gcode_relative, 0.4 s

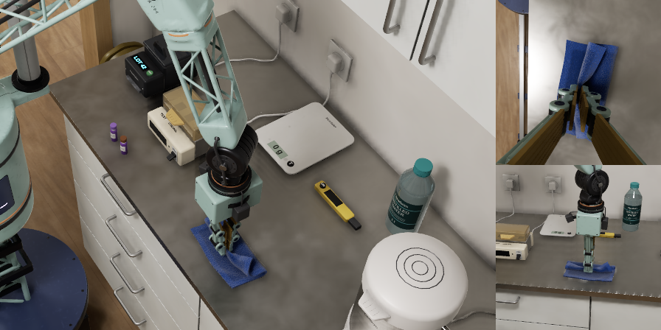R 552 391 919, -1 0 -100, 4 100 0, 5. Camera 1380 -253 2492, -49 41 -77, 57 82 7

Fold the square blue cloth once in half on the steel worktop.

G91 G1 X0.0 Y-1.5 Z-6.5 A0.0 B0.0 C0.0 S0.2
